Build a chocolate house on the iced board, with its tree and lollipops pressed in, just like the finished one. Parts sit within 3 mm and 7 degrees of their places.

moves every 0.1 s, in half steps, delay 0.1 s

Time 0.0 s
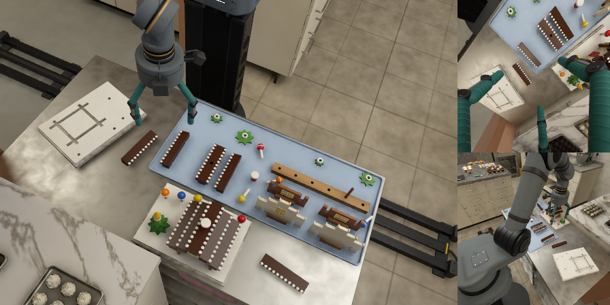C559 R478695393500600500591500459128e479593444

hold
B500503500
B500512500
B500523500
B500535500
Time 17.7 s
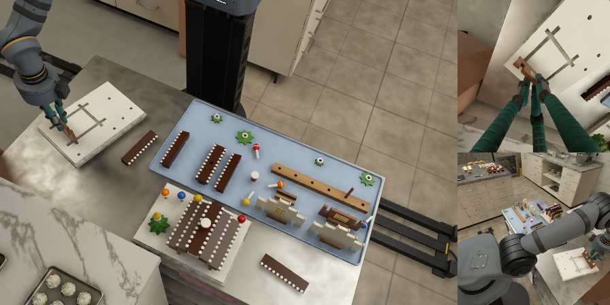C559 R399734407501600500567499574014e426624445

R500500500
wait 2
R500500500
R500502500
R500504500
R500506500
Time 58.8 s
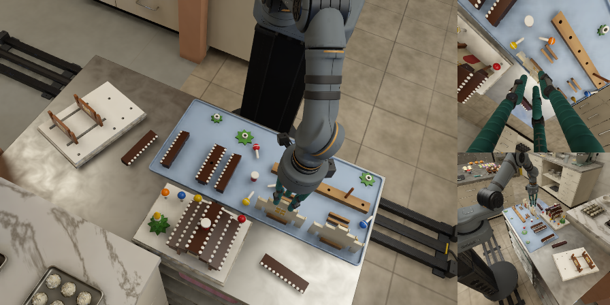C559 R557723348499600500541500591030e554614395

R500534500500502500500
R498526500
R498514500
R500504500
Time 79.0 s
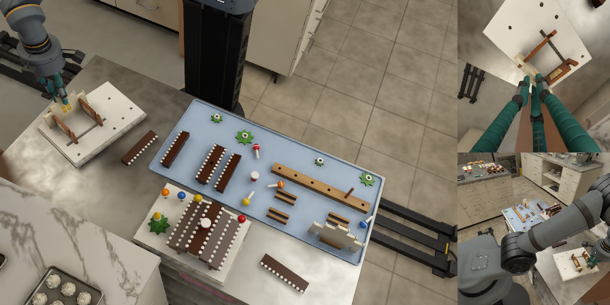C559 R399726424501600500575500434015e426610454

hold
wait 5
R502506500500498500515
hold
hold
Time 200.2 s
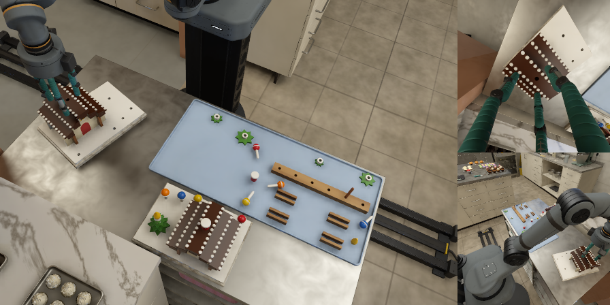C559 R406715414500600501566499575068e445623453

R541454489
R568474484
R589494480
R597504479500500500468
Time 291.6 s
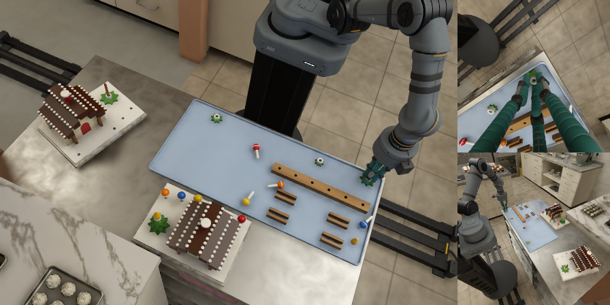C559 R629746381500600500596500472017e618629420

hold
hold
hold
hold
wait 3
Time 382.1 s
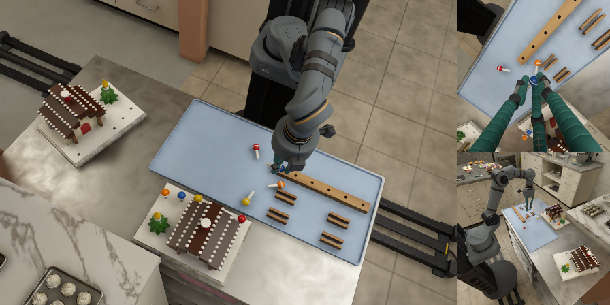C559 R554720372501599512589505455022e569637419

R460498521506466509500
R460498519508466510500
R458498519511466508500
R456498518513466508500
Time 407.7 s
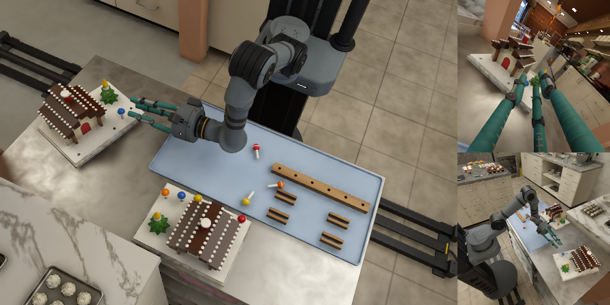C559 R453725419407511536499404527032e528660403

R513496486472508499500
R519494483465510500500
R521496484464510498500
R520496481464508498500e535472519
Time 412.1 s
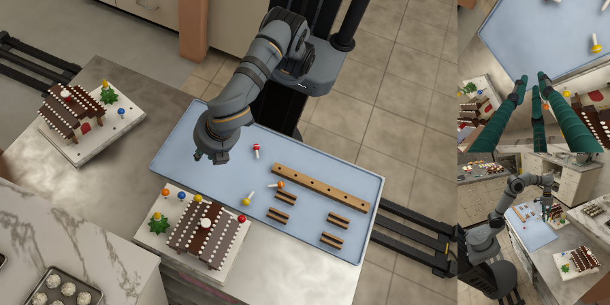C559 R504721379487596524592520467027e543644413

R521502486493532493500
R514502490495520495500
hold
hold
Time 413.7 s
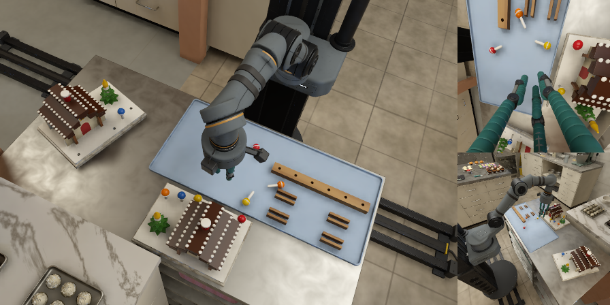C559 R519723368509598516540511409027e542650407

R522506482503536505500
R522506482503536505500
R522508480503536505500
R524506482503536505500
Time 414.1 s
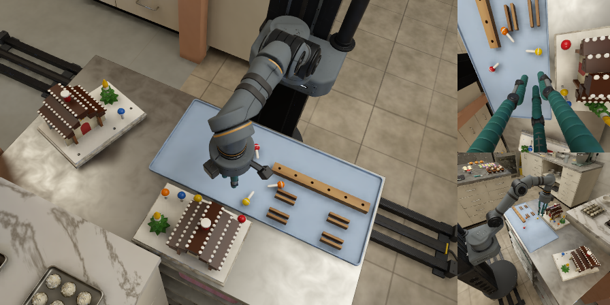C559 R524725364510598515513514402027e544653404

R525506484503534507500
R524506482503534507500
R522504482503536507500
R522506482503536505500
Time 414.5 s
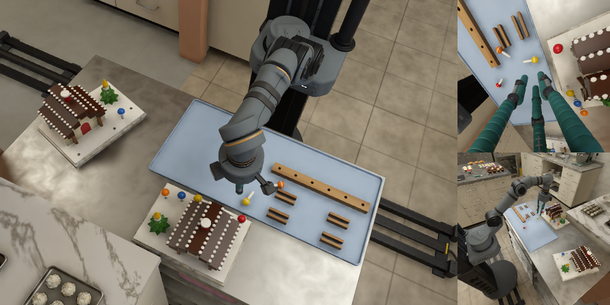C559 R528726360510598515489516402027e547655402

R521506484503536505500
R521514486503534505500
R519524487503534507500
R512544492503532505500
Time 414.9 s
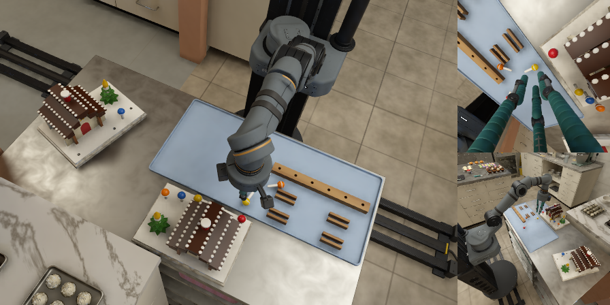C559 R533728357510598515463518409027e549658400

R505558497501530504500e515530497
R500550500501522504500
R502530502500512502500
R500514502
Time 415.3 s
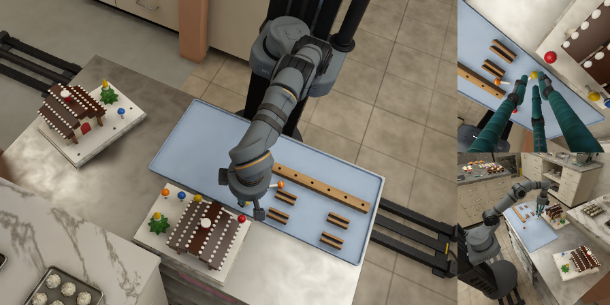C559 R534738356510598515446518418027e552663398

R498504502500502500500
hold
hold
hold
hold
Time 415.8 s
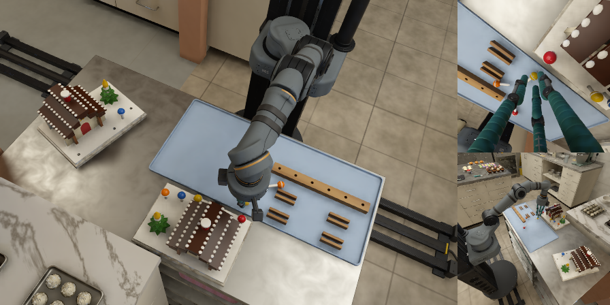C559 R534739357510598515444518419027e552664399

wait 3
R502506500
R502514502
R502518502498500502500
R500518502
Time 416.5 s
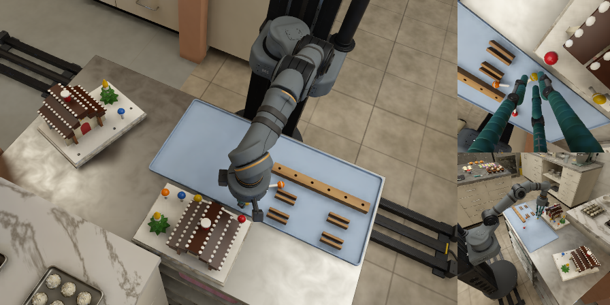C559 R534741357510598515444518419027e553664399

R499516504
R499518504
R502516502
R504514501
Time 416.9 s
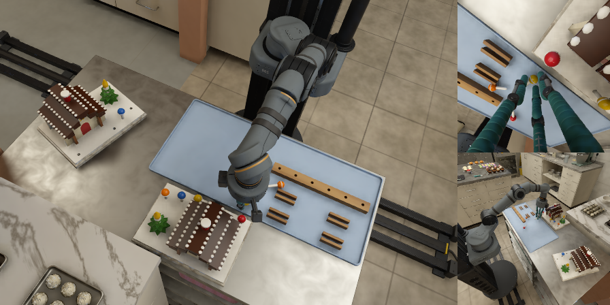C559 R534745358510599514444517419027e554665399

hold
R502510500
hold
hold
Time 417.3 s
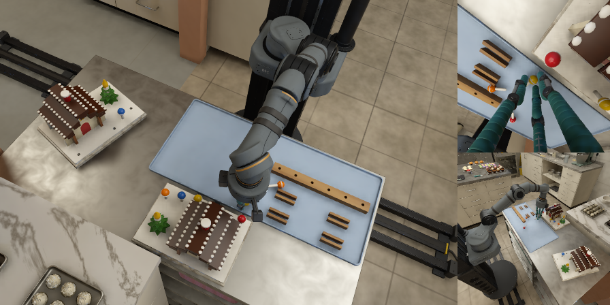C559 R534745358509599513444516419027e554665400

hold
hold
hold
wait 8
R504516503
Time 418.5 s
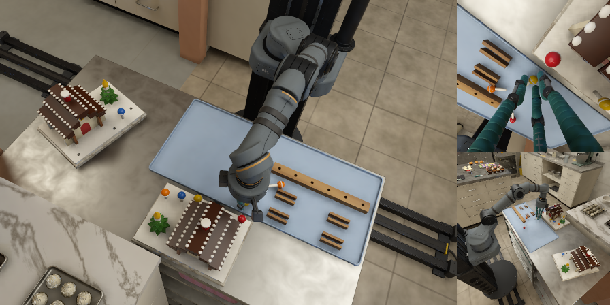C559 R534745358509599513444516419027e555665400

R506520503
R506520503
hold
hold
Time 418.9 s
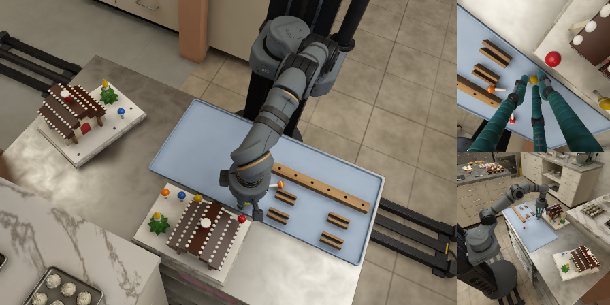C559 R534746358508599512444514418027e555665400

R506520503505498497486
hold
hold
hold
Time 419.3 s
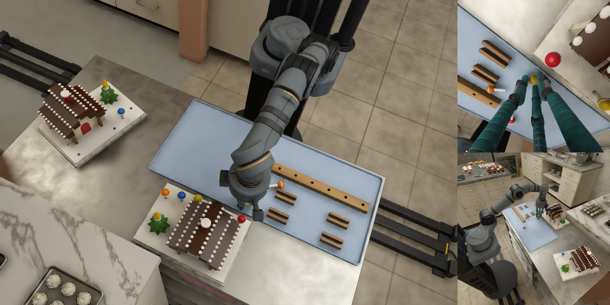C559 R534746357508599511444514418023e555665400

hold
hold
hold
hold
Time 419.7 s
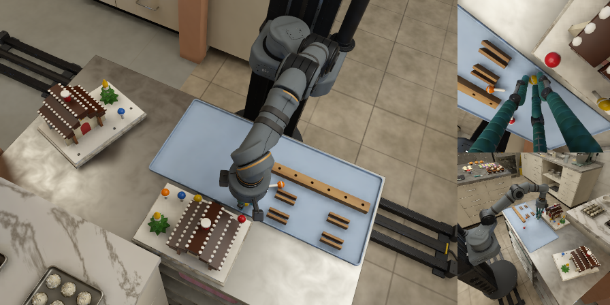C559 R534746357508599511444514418022e555665400

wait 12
R507512505
R507506505
R505502505
R503498505
R504498509502500498500
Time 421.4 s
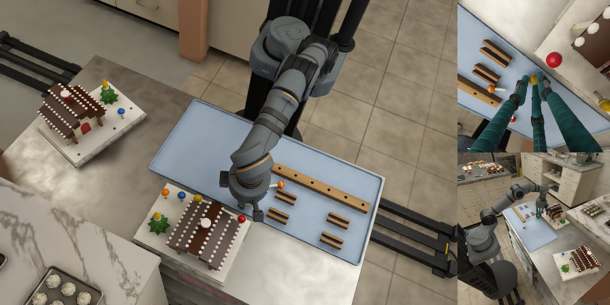C559 R535746358509599513445516418022e555665400

R503498509
R503498509
R501500508
R501504506
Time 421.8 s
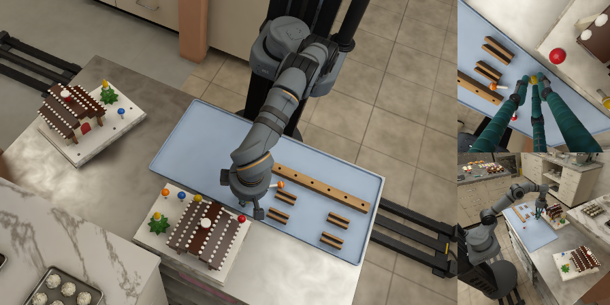C559 R535745359510599514445517418022e555664401

R500504502500500500515
R500502500500500500507
hold
hold
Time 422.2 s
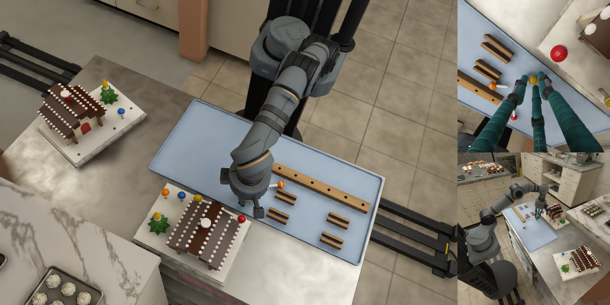C559 R535746360510599514445517418029e555664401

hold
hold
hold
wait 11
R500502500500510500500
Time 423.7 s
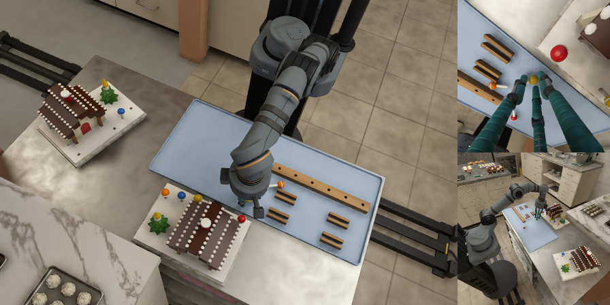C559 R535746360510599514445517418029e555664401

R502504500500520500500
R502504500500524500500
R500504500500526500500
R498502502500526500500
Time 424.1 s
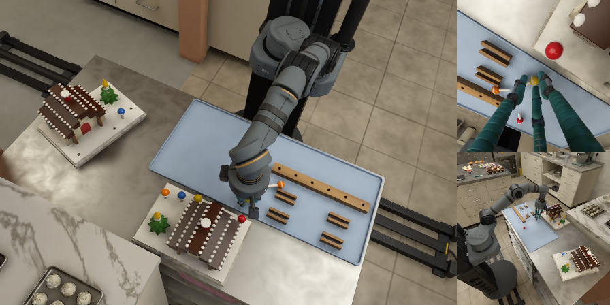C559 R536746360512599513434517427029e555664402

R500502502500522498500
R502500500500512498500
R500500500500504500500
hold
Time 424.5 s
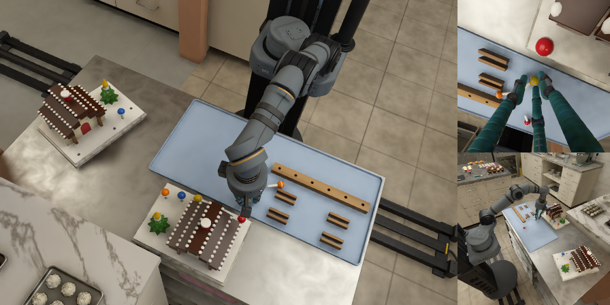C559 R536747361514598511425518437029e554664403

hold
hold
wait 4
R500500500500500500484
hold
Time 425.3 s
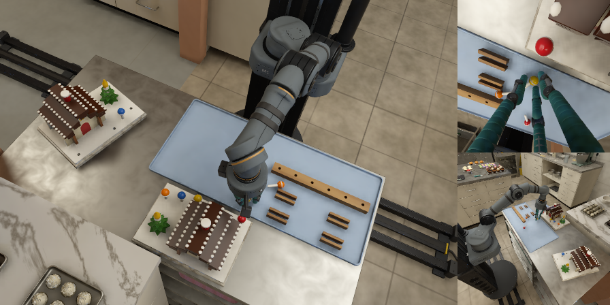C559 R536747361514598511425518436028e554664403

hold
hold
hold
hold
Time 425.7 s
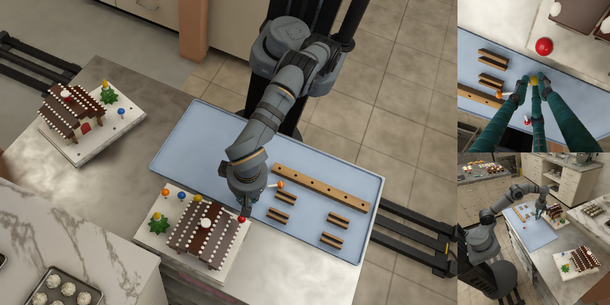C559 R536747361514598511425518436023e555664403

hold
hold
hold
hold
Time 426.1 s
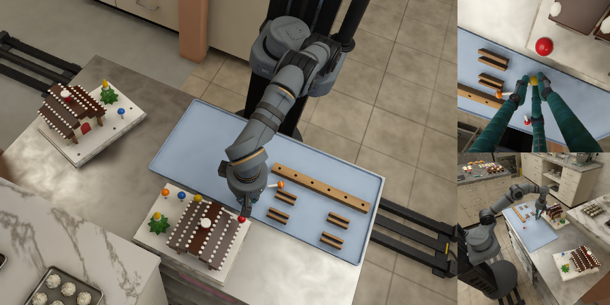C559 R536747361514598511425518436023e555664403

hold
hold
hold
hold
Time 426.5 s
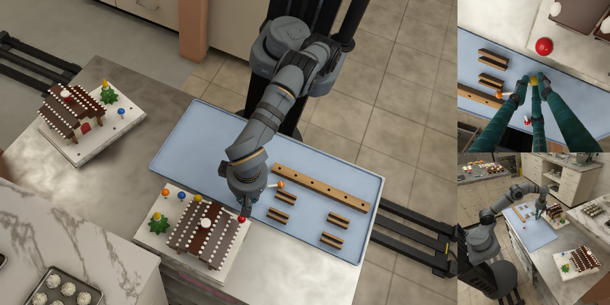C559 R536747361514598511425518436023e555664403

hold
hold
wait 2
R500498500
R498488498
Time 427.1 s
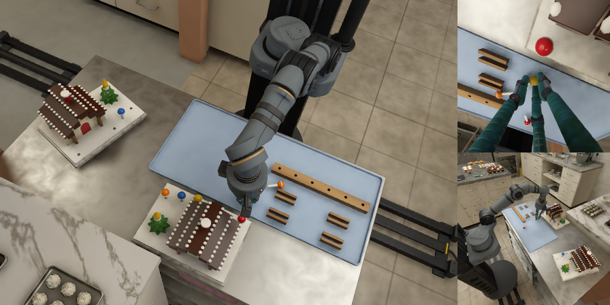C559 R536747361514598511425518436023e555664403

R494474497500498500500
R494454499498492500500
R496436499498486498500
R498426500496476497500
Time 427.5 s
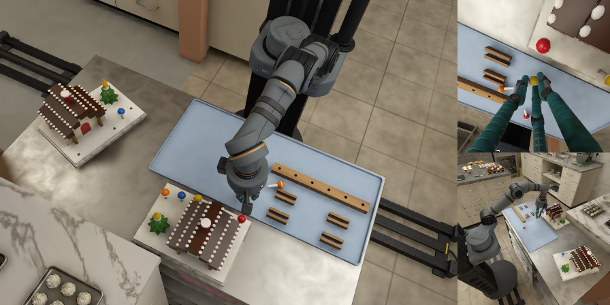C559 R535737360513599511429517432023e554660403

R494432501497468495500
R489452506497464495500
R482476509497464495500
R480490511497464495500
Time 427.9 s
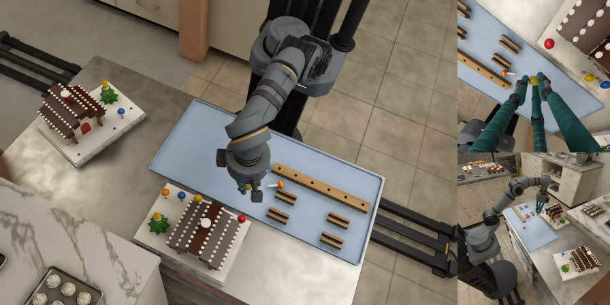C559 R532726361513599511449516416023e551654405

R477494512495464495500
R475496514495464495500
R475494516495466495500
R475494514497466495500e487498506
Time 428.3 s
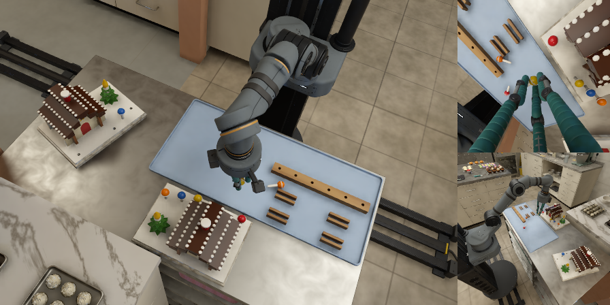C559 R527725364514598511474514405023e547652407

R475494512497464495500
R477496512496464497500
R475496514494464497500
R477496516495464495500
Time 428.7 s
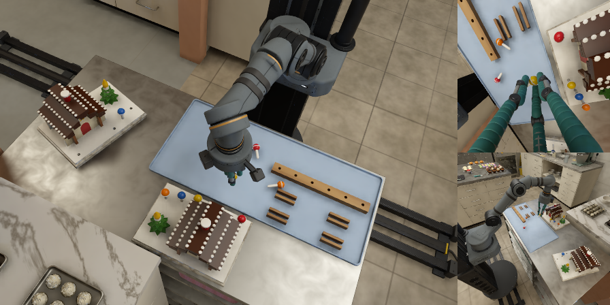C559 R522724367513598511501511401023e544651408

R477496514495464495500
R475496514496466497500
R475494514496466497500
R477494512498464498500
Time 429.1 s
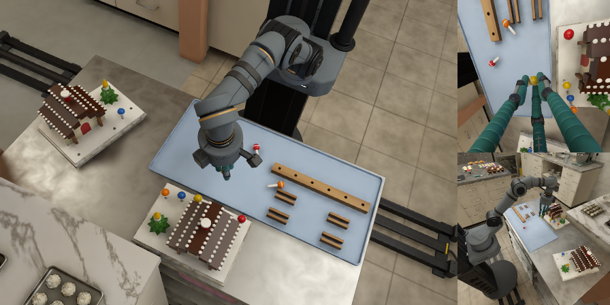C559 R517723370513598512528508404023e541650410

R475496514500464500500
R475498512500464502500
R477496512500464502500
R475496514500464502500
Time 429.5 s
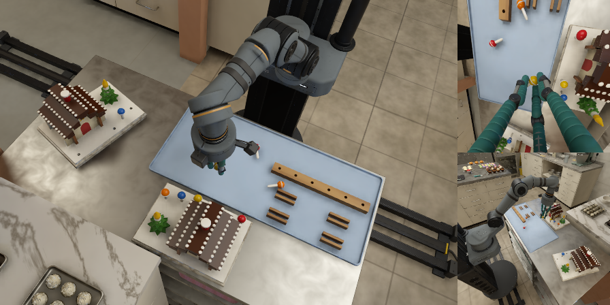C559 R512722372510599514550507414023e539649411

R475496514500464502500
R477496514502464502500
R477494514503464505500
R477496514505466505500
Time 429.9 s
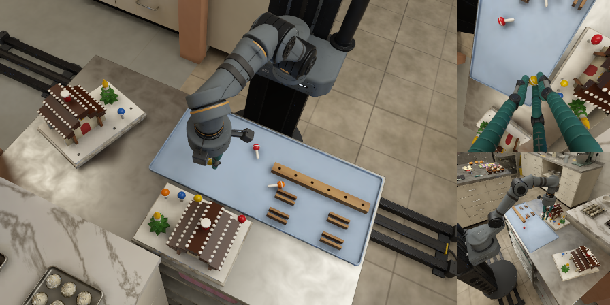C559 R507721375504599516571509430023e538647412

R475498514507466505500
R475498512507466505500
R475498512507464505500
R475496512507464507500
